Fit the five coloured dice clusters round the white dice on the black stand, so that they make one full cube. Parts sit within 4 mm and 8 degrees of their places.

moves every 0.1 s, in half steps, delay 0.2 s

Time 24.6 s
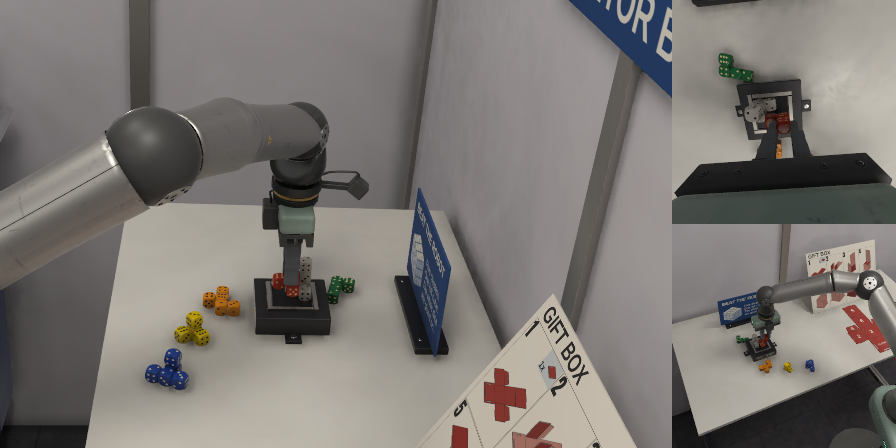C529 R504691556500600499512499401018e466608477

R501512502
R501508502
R500506500
R500504500
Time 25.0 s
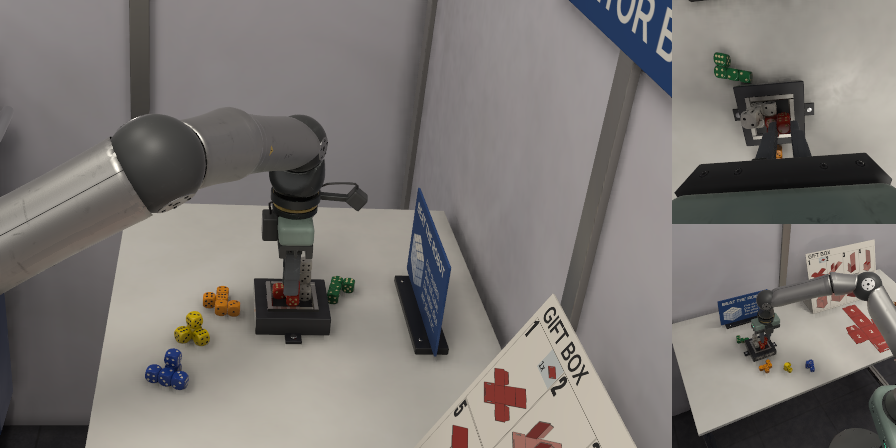C529 R504694556500600500512500401018e468610477

hold
hold
R500502500500500500515
hold
hold
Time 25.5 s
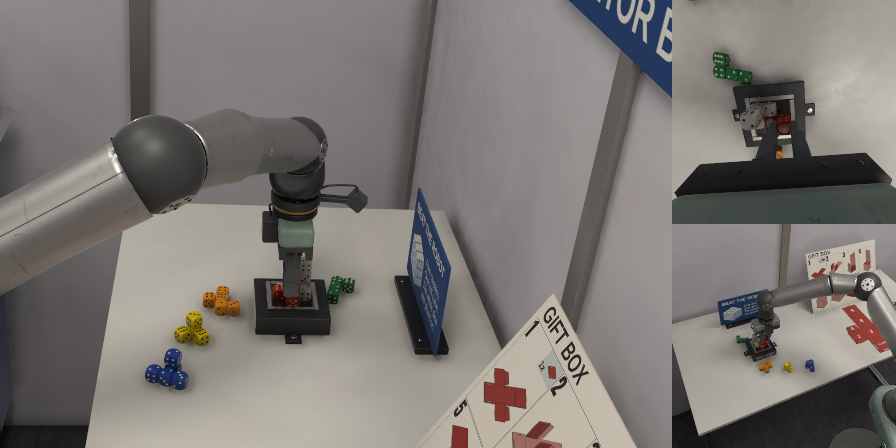C529 R504695556500600500512500401023e468611477

hold
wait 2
R500486500
R499470498
R496456491499502503500
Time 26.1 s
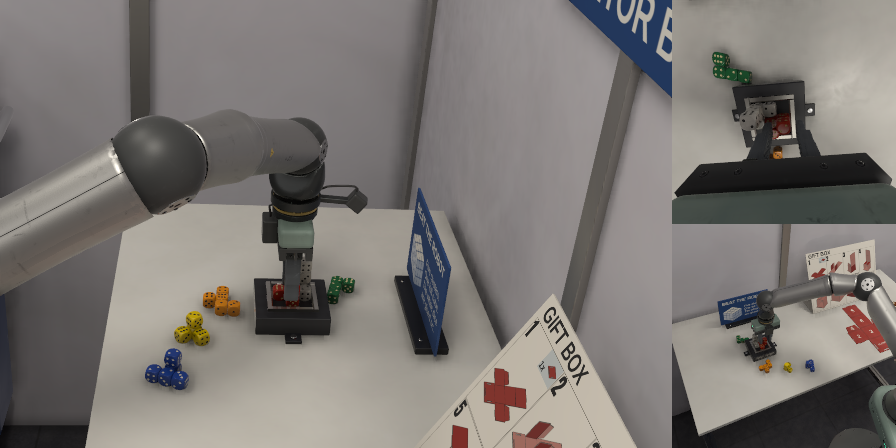C529 R504694556500600500512500401033e467610477

R489454481501504506500
R473472455503510516500
R459498431505518524504
R453512418506522528500e505488414
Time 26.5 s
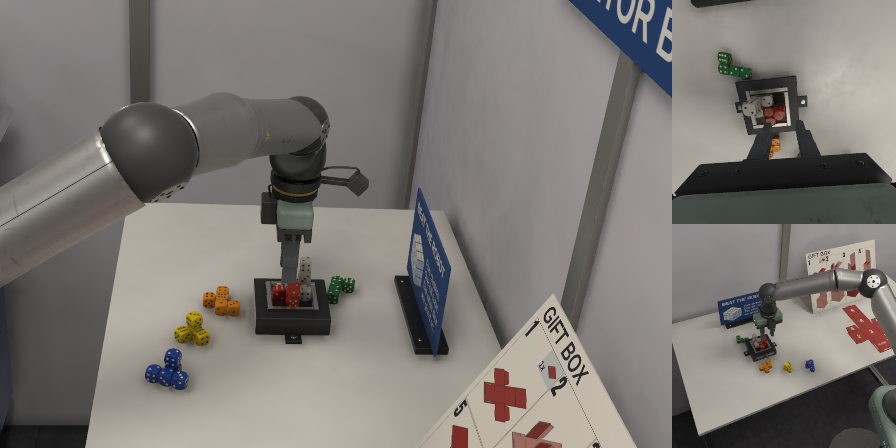C529 R502686553497600500509501400033e466606474

R448516411505522531500e504496408
R447518410503522531500
R446520411502522532500
R446520411501520535500
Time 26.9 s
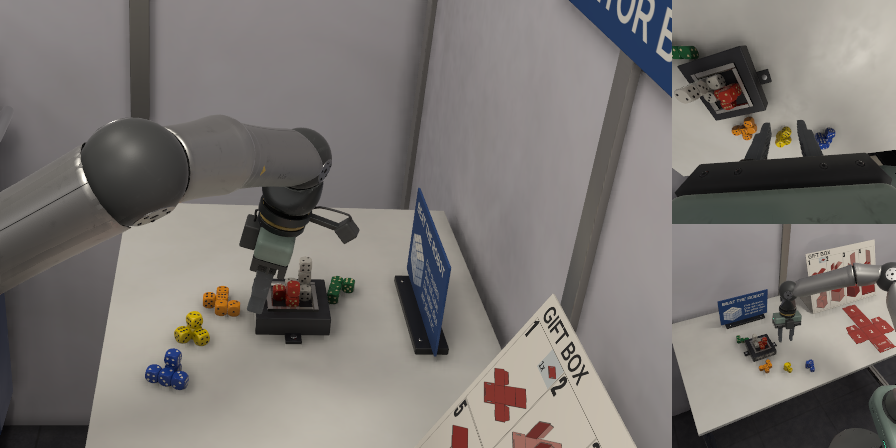C529 R491689534476597506492505400037e466603457

R448518416500518533500
R457520436498514525500
R467522458499510518500
R482516480501506511500
